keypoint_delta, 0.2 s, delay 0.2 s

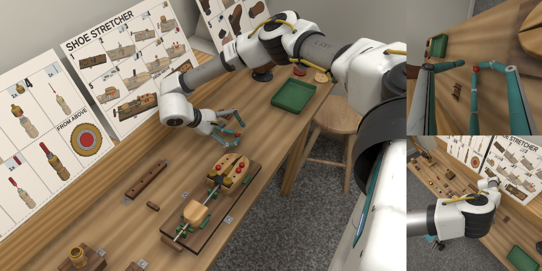R 111 812 857, 67 64 37, -56 77 -31, 36, tips 0 -34 199, 18 10 200, -17 10 199. Base. Camera 835, 0 69 72, 100 0 0

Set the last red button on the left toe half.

R505505503t500501500m500500500 B500500500
